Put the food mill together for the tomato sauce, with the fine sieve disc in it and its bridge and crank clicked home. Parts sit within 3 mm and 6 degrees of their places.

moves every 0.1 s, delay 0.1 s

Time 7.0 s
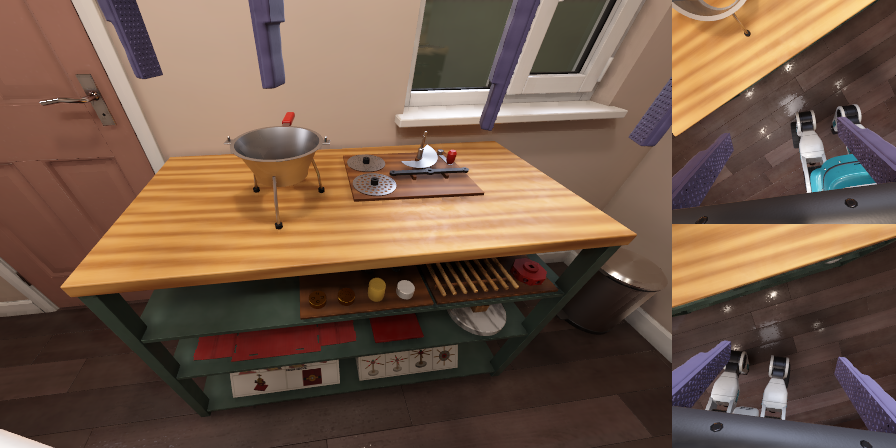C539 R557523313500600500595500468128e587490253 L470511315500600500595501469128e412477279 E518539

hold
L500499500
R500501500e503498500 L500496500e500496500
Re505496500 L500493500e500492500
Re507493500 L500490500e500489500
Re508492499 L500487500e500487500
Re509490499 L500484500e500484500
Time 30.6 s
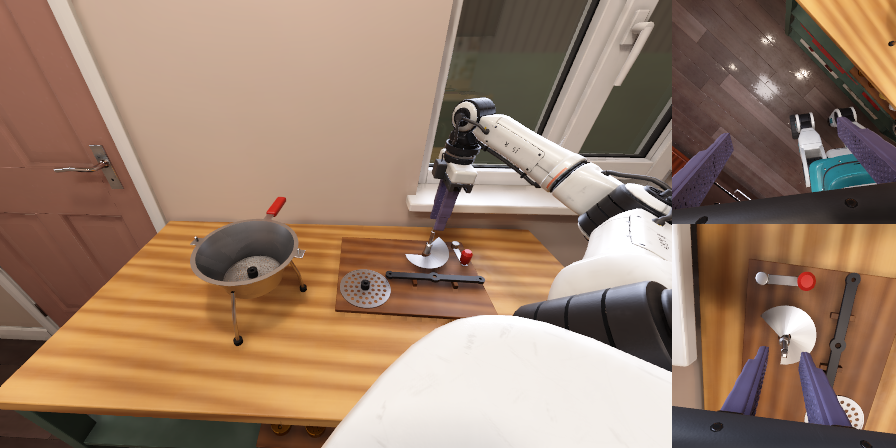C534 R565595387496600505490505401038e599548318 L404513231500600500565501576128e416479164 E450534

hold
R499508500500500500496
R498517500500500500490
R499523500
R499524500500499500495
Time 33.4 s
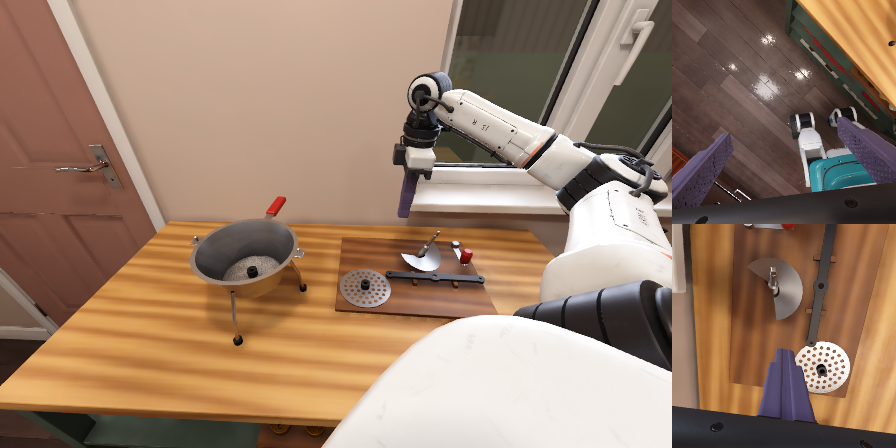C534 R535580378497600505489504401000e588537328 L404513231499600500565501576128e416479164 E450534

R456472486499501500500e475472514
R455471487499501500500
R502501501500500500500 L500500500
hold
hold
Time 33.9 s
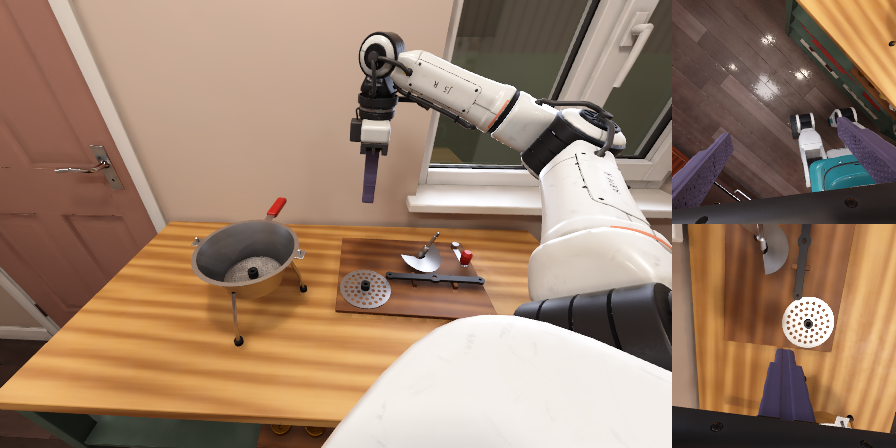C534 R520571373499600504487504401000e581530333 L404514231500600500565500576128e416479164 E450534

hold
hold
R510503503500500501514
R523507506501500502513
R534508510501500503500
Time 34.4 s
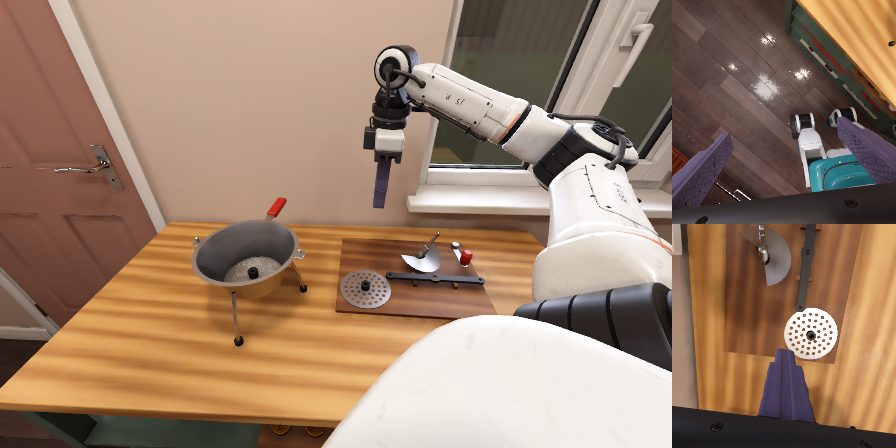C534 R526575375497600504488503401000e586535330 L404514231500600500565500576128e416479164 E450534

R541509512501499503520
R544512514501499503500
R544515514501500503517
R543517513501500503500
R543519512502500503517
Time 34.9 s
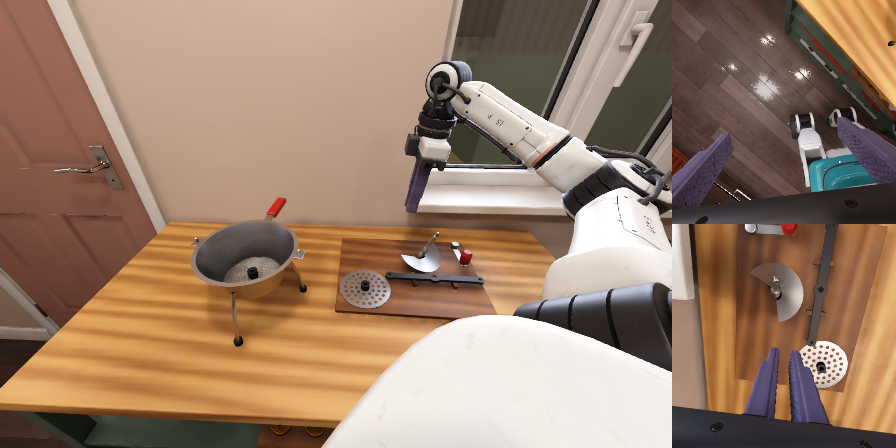C534 R546580381491599505488504401021e595544323 L404514231500600500565500576128e416479164 E450534

R541521511502500503500
R536523510501500502500e509515487
R523522506501500501500
R510519503
R503511501
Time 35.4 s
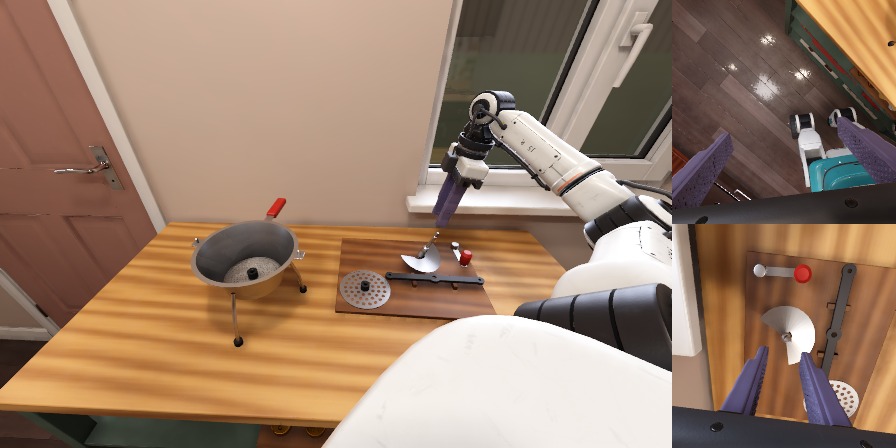C534 R565592386485599507488506401038e601552315 L404514231499600500565501576128e415480164 E450534

R501504500
hold
R500500500
R499501500500500500497
R498506498500501499500
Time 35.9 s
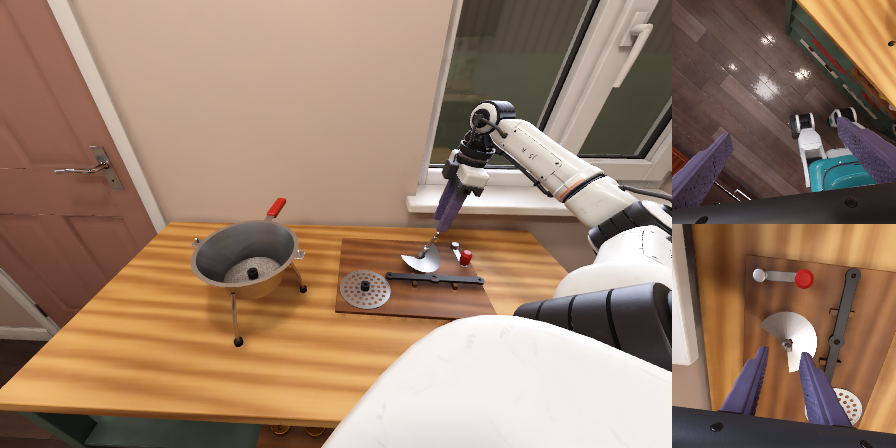C534 R566595386486599508488506401038e601553314 L404514231500600500565501576128e416480164 E450534

R497513495500502499504
R497517497
R497519500500500500496
R497521502
R497521502500500500497e500505498
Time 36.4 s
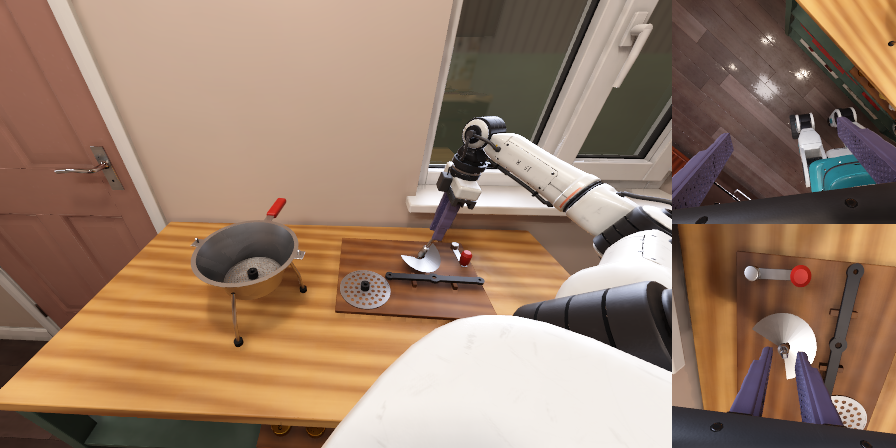C534 R565604385487599508487506401028e603554312 L404514231500600500565501576128e416480164 E450534

R498518501
R499515501
R499509501
hold
R500500500
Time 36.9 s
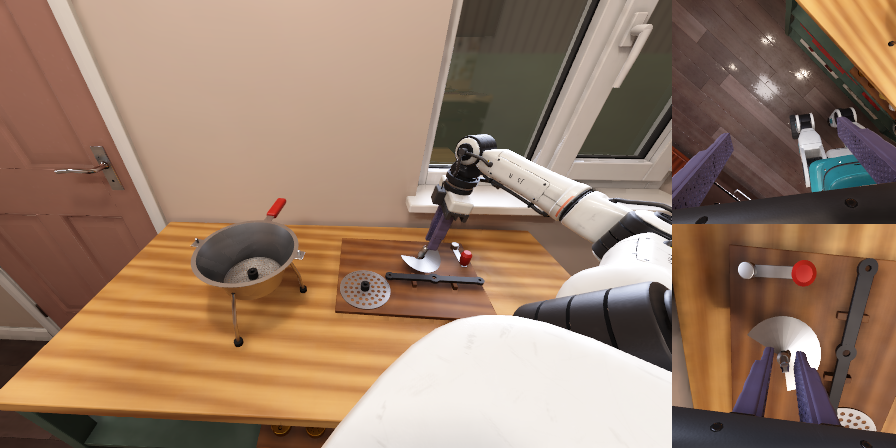C534 R564611386487599508487506401025e602555312 L404514231499600500565501576128e415480164 E450534

R501500500500500500475
hold
R500500500
hold
hold
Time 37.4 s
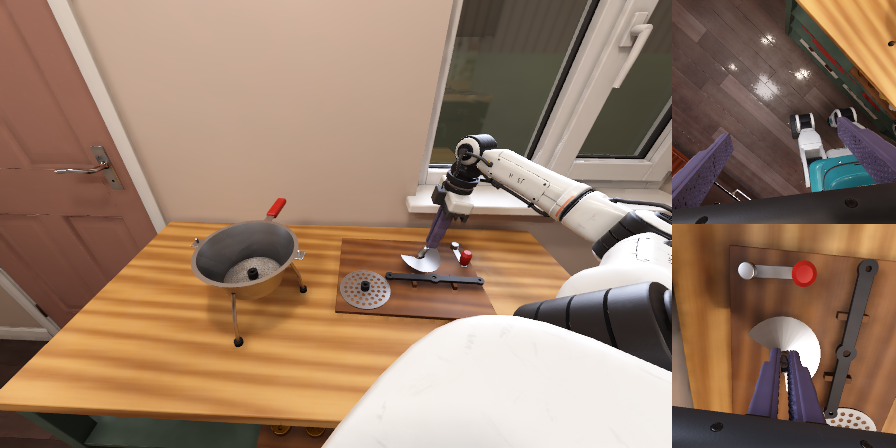C534 R564611386487599508487506401009e602555312 L404514231500600500565501576128e416480164 E450534

hold
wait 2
R498486500
R494473499
R480467494500502499500
R467468489499503497500
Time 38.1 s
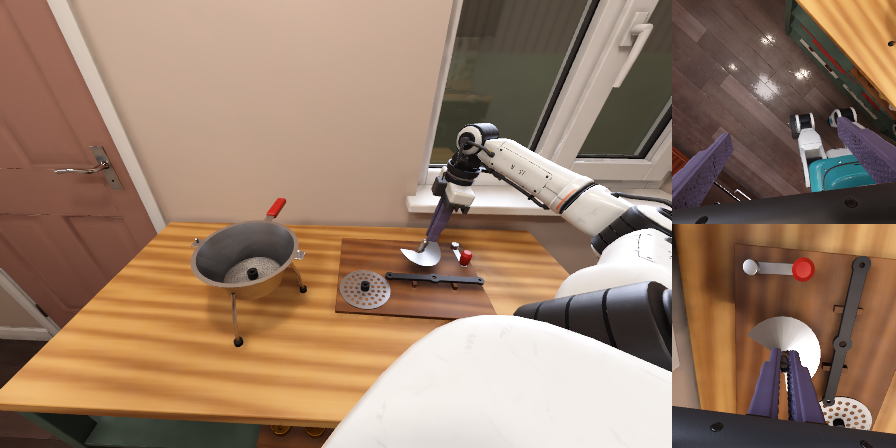C534 R562604385487599508486506401009e602554313 L404514231499600500565501576128e415480164 E450534

R458468487498503496500e485485520
R455469486497504496500e481482523
R455469486497504496500
R456469486498504496500
R457469486498504497500
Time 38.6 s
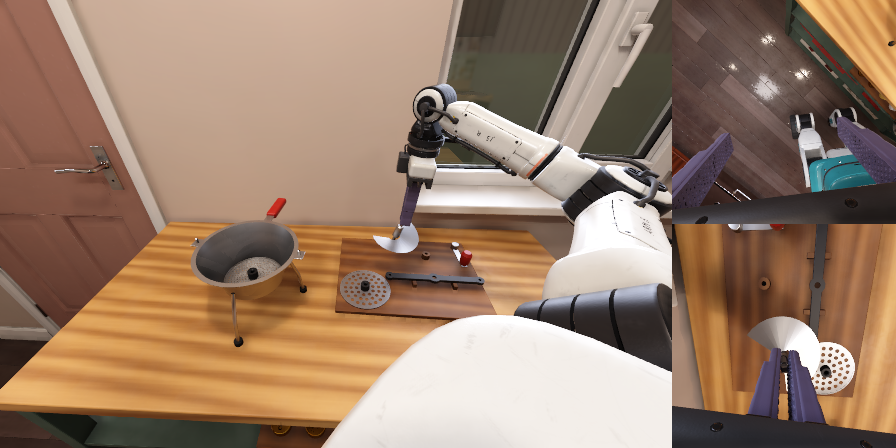C534 R539587378496600505480504402009e594544323 L404514231499600500565501576128e416480164 E450534

R457470486498504497500
R457470486497504496500
R456470487498504496500
R454472486498504497500
R452475484498503497500
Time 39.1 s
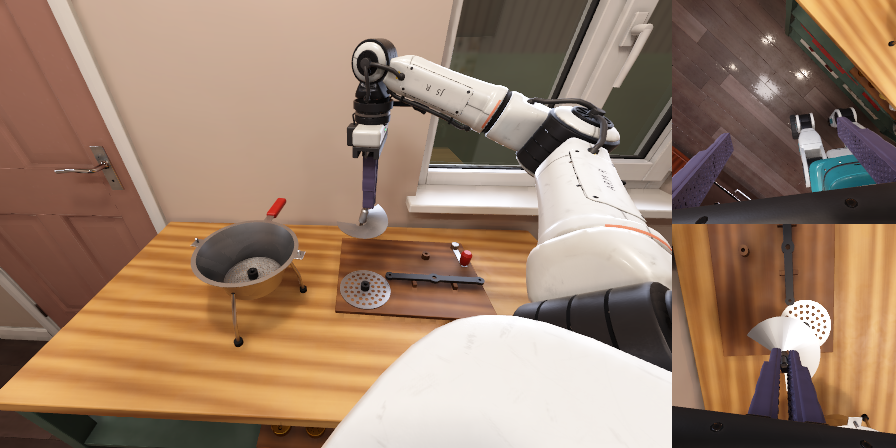C534 R515570371504600501472502404009e577528334 L404514231499600500565501576128e416480164 E450534

R451480484498503496500e455471508
R449486483498504496500e452473504
R447493483498504497500
R447499483499504497500
R447504483499504496500
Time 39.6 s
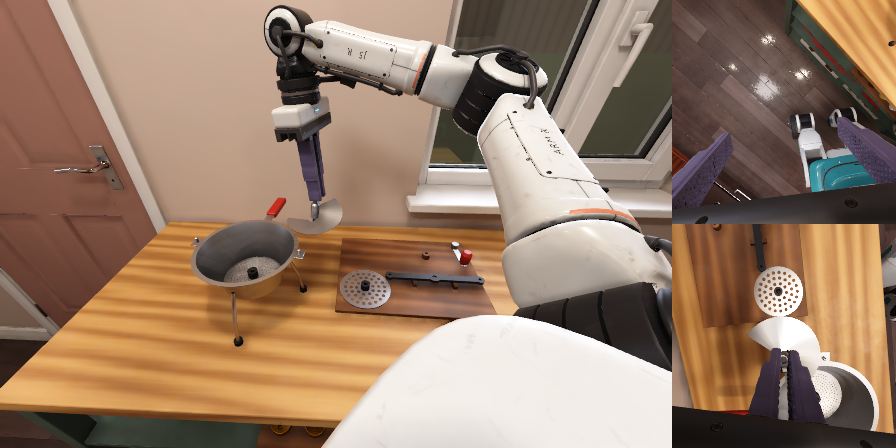C534 R484562361512599496464500407009e545512338 L404514231499600500565501576128e416479164 E450534

R448509483498504496500
R449513483498504497500
R452517484498503497500
R461528487499502498500
R472537491500501499500
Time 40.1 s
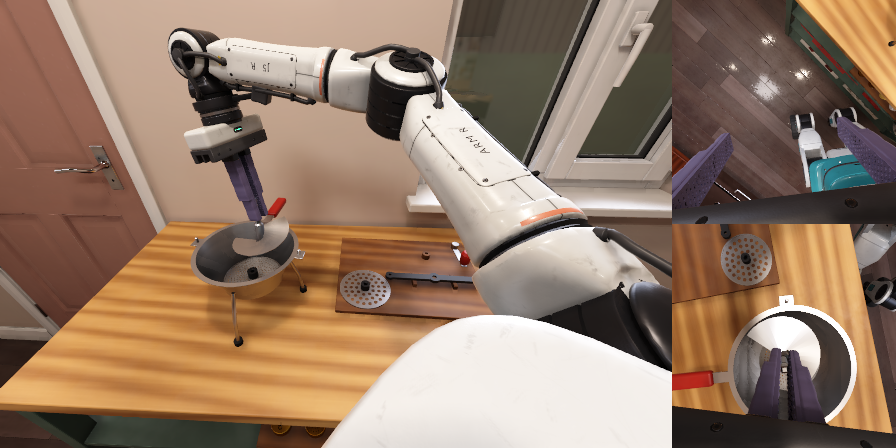C534 R460569353519598491459499409009e520512335 L404514231499600500565501576128e416479164 E450534

R486535497500501500500
R496527500
R500515501
R500504500
hold
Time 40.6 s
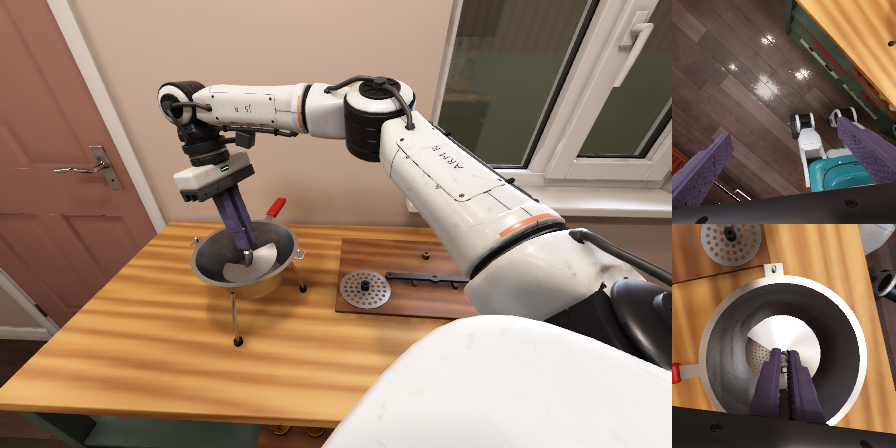C534 R454584351519598491458500409009e513519335 L404514231499600500565501576128e416479164 E450534

hold
R500500500
R500502500e500497499
R500504499
R500504499
R500504500
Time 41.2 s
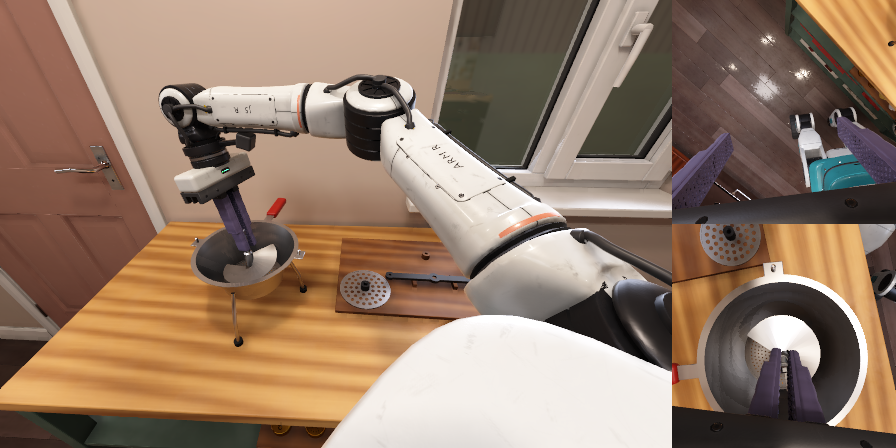C534 R454585351519598491458500409009e513519335 L404514231500600500565501576128e416480164 E450534

R500505501
R500506500
R500506500
R500506500
R500505500
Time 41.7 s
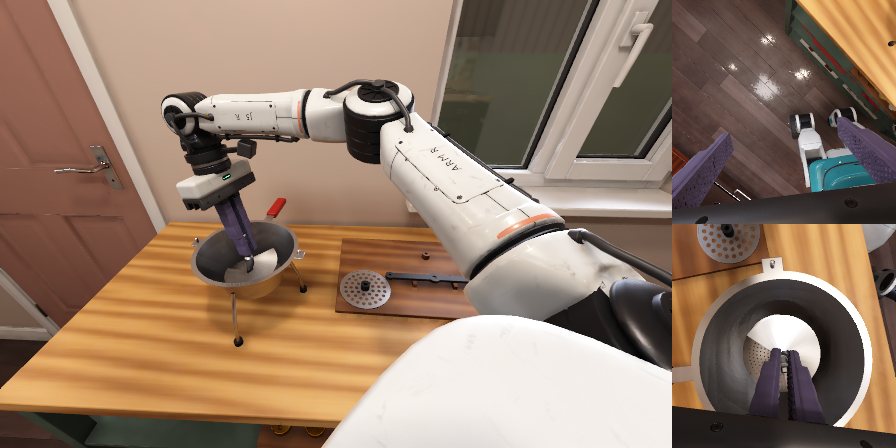C534 R454588351519598491458500409009e513520335 L404514231500600500565501576128e416480164 E450534

R500505500
R500504501
R500504500
R500504500
R500500501
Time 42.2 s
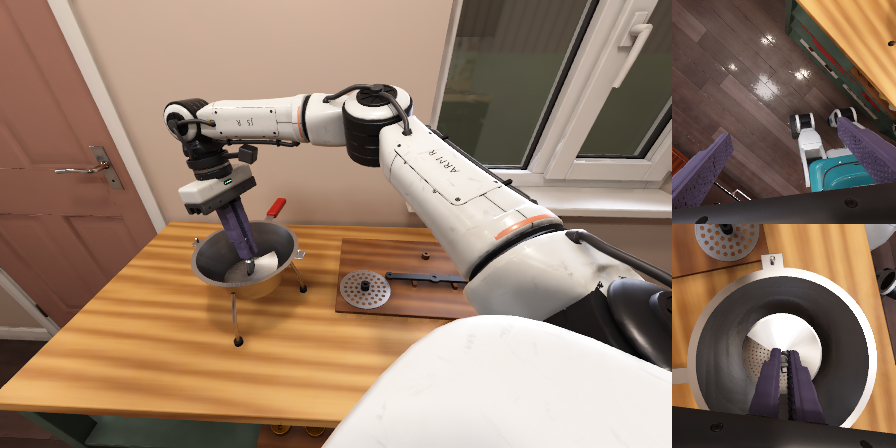C534 R454590351519598491458500409009e513521336 L404514231499600500565501576128e415480164 E450534

hold
R500500500
hold
hold
hold
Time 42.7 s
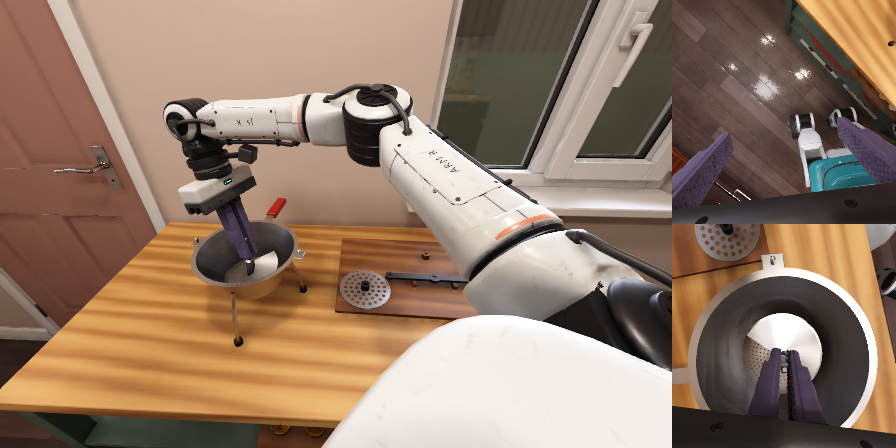C534 R454590351519598491458500409009e513521335 L404514231500600500565501576128e416480164 E450534

R500500500500500500533
hold
hold
hold
hold
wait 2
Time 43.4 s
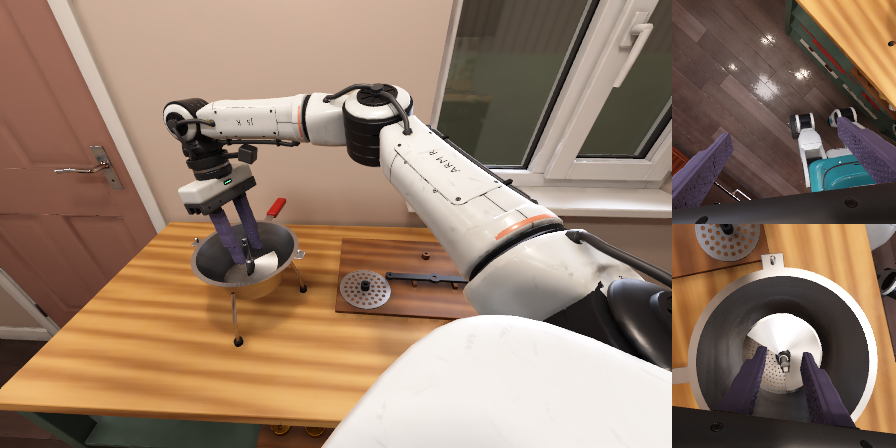C534 R454590351519598491458500409042e513521335 L404514231500600500565501576128e416480164 E450534

hold
R503489499
R508478498500499500500
R523475495500498501500
R539480492501497502500
R548485493501496503500
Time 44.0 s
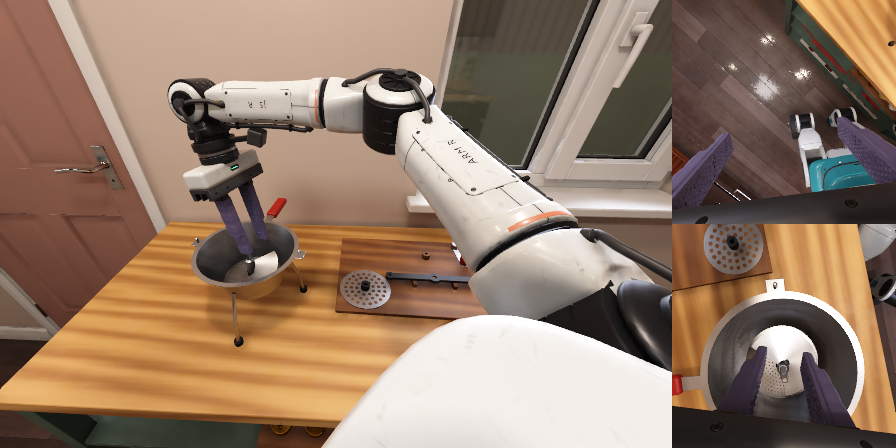C534 R464581349518598493460500408042e525516338 L404514231500600500565500576128e416480164 E450534

R550488494500496502500
R551491496500496502500
R552494498500495502500
R553499501500495502500
R553503503500496501500
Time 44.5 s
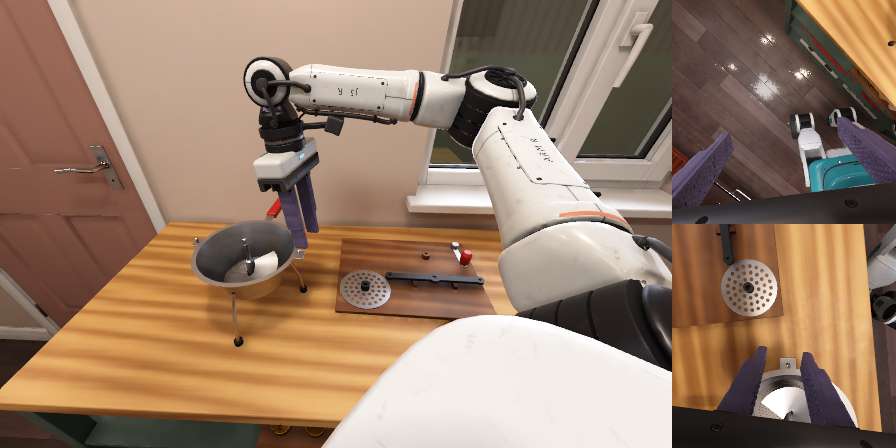C534 R491576348512599496468500405042e557519339 L404514231500600500565500576128e415480164 E450534

R552508504500496501500
R551512505500496502500
R549516507500496502500
R547518510500495501500
R545520512500495501500
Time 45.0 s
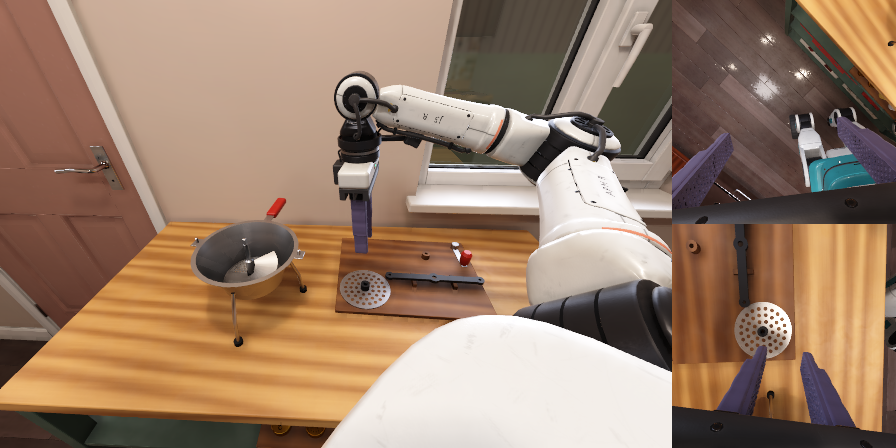C534 R516582350508600497475499403042e579531334 L404514231500600500565500576128e415480164 E450534

R544522513500496502500
R544524514501496502500
R545524514501496502500e526529474
R544523513501496502500e524526473
R543523511501496502500e524515471
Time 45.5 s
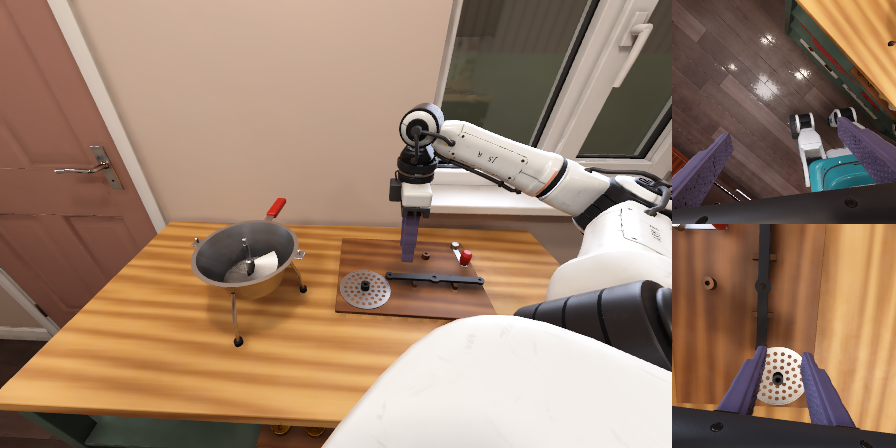C534 R543596358503600498484499401042e600549317 L404514231500600500565500576128e416480164 E450534

R545523511501496501500e523504471
R544523512501496501500e520501472
R541525512501496502500
R536527511501496502500
R523526507
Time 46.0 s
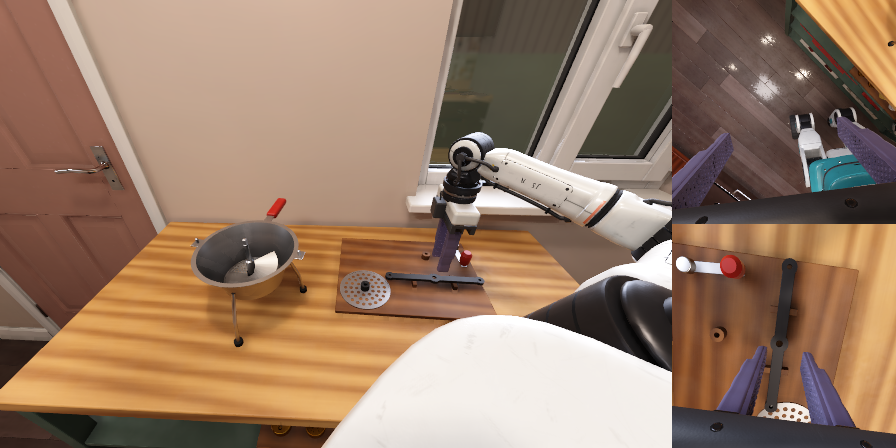C534 R565610364500600500492500400042e609552303 L404514231499600500565501576128e415480164 E450534

R509521503
R502512501
hold
hold
hold
R500508499500500500495
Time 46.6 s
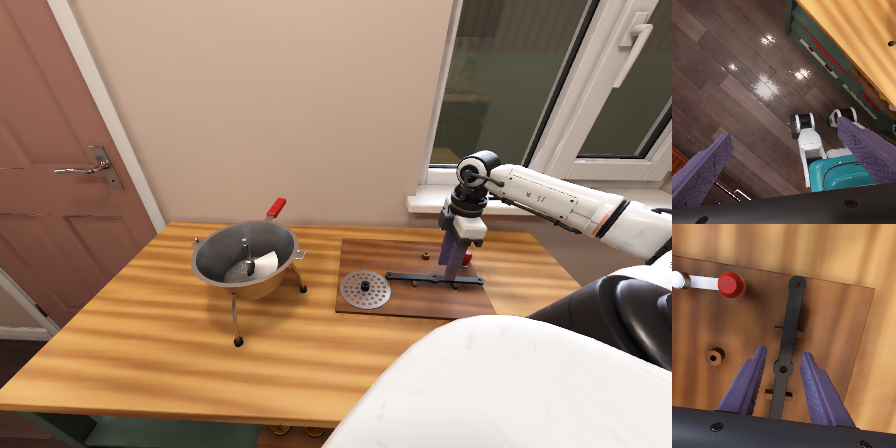C534 R568616365500600500492500400042e610551302 L404514231500600500565501576128e415480164 E450534

R500515499500501500491e500504498
R500516499
R500514499
R500509499500501500500
hold
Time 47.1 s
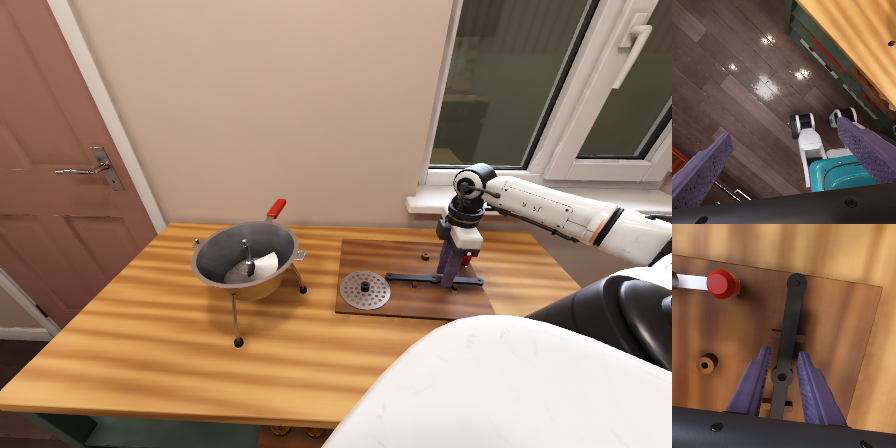C534 R568623364500600500491500400033e610553301 L404515231499600500565501576128e415480164 E450534

hold
R500499500500500500467
hold
hold
hold
hold
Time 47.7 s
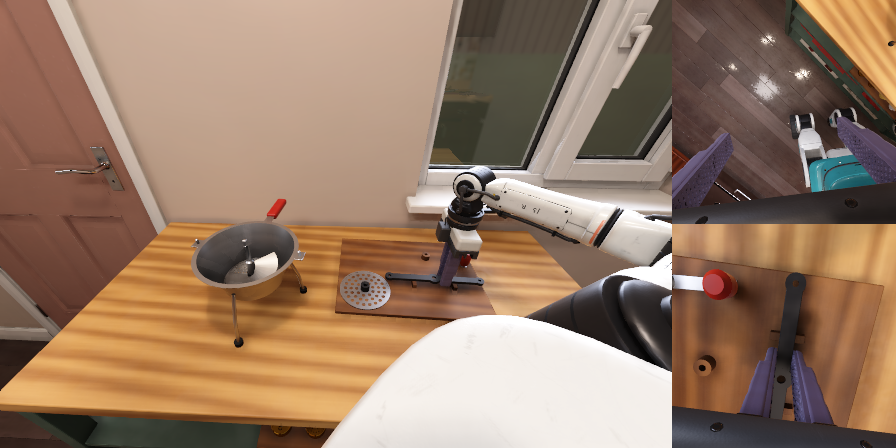C534 R568623364500600500491500400017e610553301 L404515231500600500565501576128e415480164 E450534

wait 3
R496487500
R490474499
R476468497e495498511
R464467495500501500500
R457467495
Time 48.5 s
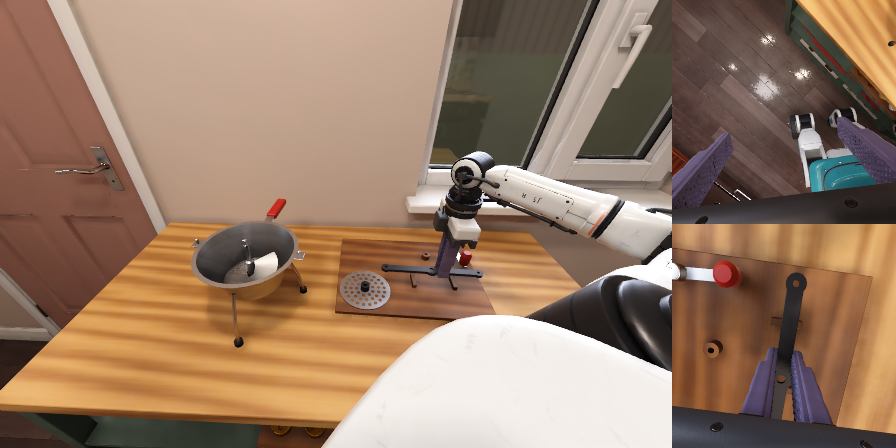C534 R561612363500600501490501400017e608551306 L404514231500600500565501576128e416480164 E450534

R455468495499501500500
R454469494
R454468494500501500500
R455466494
R455466494500501501500
